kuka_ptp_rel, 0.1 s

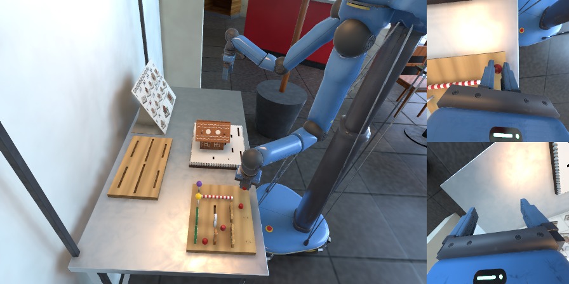R joints 4 28 88 0 -115 -4, 584 -255 239, 0 0 -100, 0 100 0, 94. L joints 51 -7 100 11 -104 44, 285 398 65, 3 -27 -96, -100 -5 -1, 19. Torso joints 840. Base. Camera 243 1095 872, 21 -73 -65, -94 -33 7

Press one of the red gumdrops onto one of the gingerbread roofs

R: PTP_REL {A1 -0.02, A2 0.03, A3 -0.06, A4 -0.01, A5 0.02, A6 0.01}
L: PTP_REL {A1 -1.40, A2 0.64, A3 0.90, A4 2.66, A5 -1.93, A6 0.70}
L: GRIP(0.0)
